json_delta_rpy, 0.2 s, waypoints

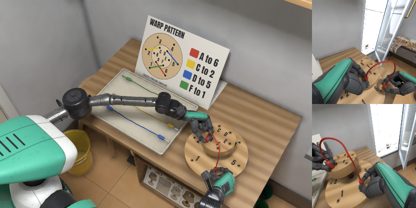R 604 -324 91, 33 70 -64, 91 -42 0, 2, tips 16 35 124, 16 59 125, 7 45 63, -10 43 56, -22 42 51. L 650 -230 169, -16 -65 -74, -97 26 -1, 3, tips 15 -34 124, 16 -59 125, 7 -45 63, -10 -43 56, -22 -42 51. Base. Camera 60 -647 1356, 38 45 -80, 72 -69 -5

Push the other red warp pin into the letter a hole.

{"right": {"position": {"x": -0.1, "y": 0.1, "z": -0.1}, "grip": 0.00, "thumb": {"thumb_x": 1.7, "thumb_y": 12.1, "thumb_z": -4.1}, "index": {"index_x": 1.9, "index_y": -12.2, "index_z": -4.1}, "middle": {"middle_x": 0.0, "middle_y": 0.1, "middle_z": 0.0}, "ring": {"ring_x": -0.1, "ring_y": 0.3, "ring_z": -0.1}, "little": {"little_x": 0.4, "little_y": 0.0, "little_z": -0.1}}, "left": {"position": {"x": -0.1, "y": 0.3, "z": 0.2}, "grip": 0.05, "thumb": {"thumb_x": -0.1, "thumb_y": 1.5, "thumb_z": 0.1}, "index": {"index_x": -0.1, "index_y": -2.5, "index_z": 0.1}, "middle": {"middle_x": 0.0, "middle_y": -0.1, "middle_z": 0.0}, "ring": {"ring_x": -0.1, "ring_y": -0.3, "ring_z": -0.1}, "little": {"little_x": 0.4, "little_y": 0.0, "little_z": -0.1}}}
